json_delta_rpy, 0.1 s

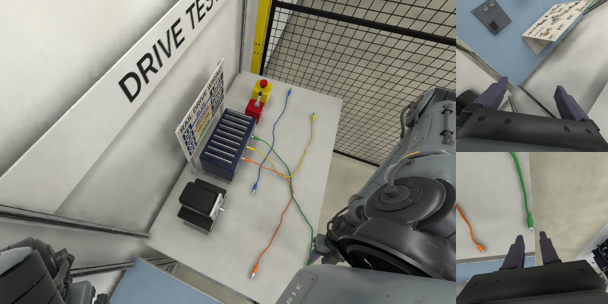R -52 -249 84, -20 38 -91, -89 -46 0, 32. L 309 216 476, -10 46 -89, 53 77 34, 94. Base. Head -46 63. Camera 204 -45 877, 32 -33 -89, -72 -70 0

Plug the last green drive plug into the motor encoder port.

{"right": {"position": {"x": -0.7, "y": 3.5, "z": -8.7}, "rotation": {"roll": 0.0, "pitch": 0.0, "yaw": -1.0}}}
